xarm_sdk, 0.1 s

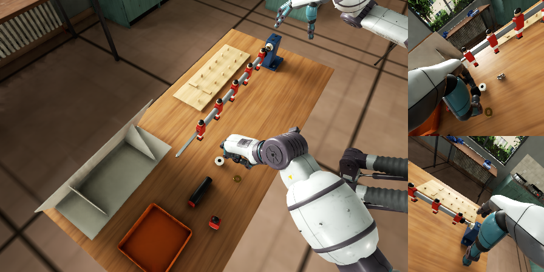R 689 -75 1064, 0 0 -100, 100 0 0, 119, tips 21 -14 152, 30 130 154, 6 130 155. L 609 491 904, 1 0 -100, -100 -1 -1, 11, tips 24 -35 133, 26 -79 136, 9 -55 79. Camera 502 851 1619, 30 -45 -84, -82 -57 1
right.set_servo_cartesian([689.3, -75.5, 1063.8, -179.9, 0.0, 90.0])
right.set_gripper_position(850)
right.move_thumb(21.3, -13.5, 151.9)
right.move_index(30.0, 129.6, 153.6)
right.move_middle(5.7, 130.2, 154.5)
left.set_servo_cartesian([609.4, 491.1, 903.8, -179.4, 0.2, -89.5])
left.set_gripper_position(78)
left.move_thumb(24.0, -35.5, 132.9)
left.move_index(26.0, -78.7, 135.6)
left.move_middle(8.8, -55.0, 79.0)

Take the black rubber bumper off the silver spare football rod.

right.set_servo_cartesian([689.4, -75.4, 1063.7, -180.0, 0.0, 90.0])
left.set_servo_cartesian([582.6, 442.0, 874.9, -179.8, -0.2, -89.7])
left.set_gripper_position(0)
left.move_thumb(24.4, -40.7, 130.6)
left.move_index(27.2, -71.7, 132.3)
left.move_middle(8.8, -54.5, 79.8)
